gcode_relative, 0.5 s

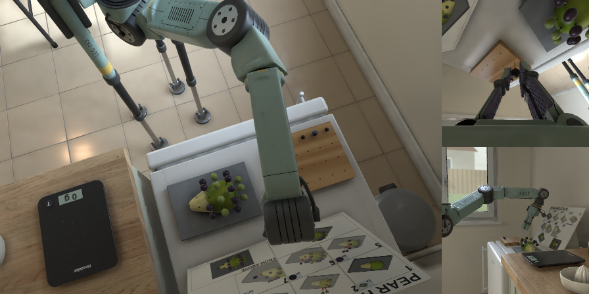R 792 39 981, -28 34 -90, -86 -50 8, 16. Base. Camera 861 -132 1699, -30 14 -94, 59 81 -6

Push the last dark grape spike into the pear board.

G91 G1 X-42.9 Y-80.1 Z18.2 A3.5 B-2.8 C10.5 S11.0
